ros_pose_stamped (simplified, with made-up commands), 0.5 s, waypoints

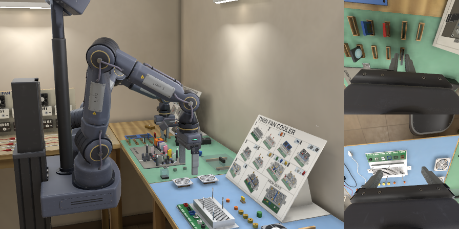R 360 -369 161, 0 0 -100, 0 100 0, 110. L 528 462 33, 0 0 -100, 100 -1 0, 18. Base. Camera -68 -1518 605, 30 93 -21, 95 -31 0
right_pose: {position: {x: 0.3603, y: -0.3688, z: 0.1609}, orientation: {x: 0.000, y: -1.000, z: 0.000, w: 0.001}}
right_gripper: {position: 0.1100}
left_pose: {position: {x: 0.5278, y: 0.4622, z: 0.0326}, orientation: {x: 0.711, y: 0.703, z: 0.000, w: 0.003}}
left_gripper: {position: 0.0177}
base: {forward: 0.0000, left: 0.0000, turn_left: 0.000}

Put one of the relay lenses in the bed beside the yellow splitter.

right_pose: {position: {x: 0.3605, y: -0.3689, z: 0.1609}, orientation: {x: 0.000, y: -1.000, z: 0.000, w: 0.001}}
left_pose: {position: {x: 0.5282, y: 0.4620, z: 0.0316}, orientation: {x: 0.711, y: 0.703, z: 0.001, w: 0.003}}
left_gripper: {position: 0.0000}
base: {forward: 0.0001, left: 0.0001, turn_left: 0.000}
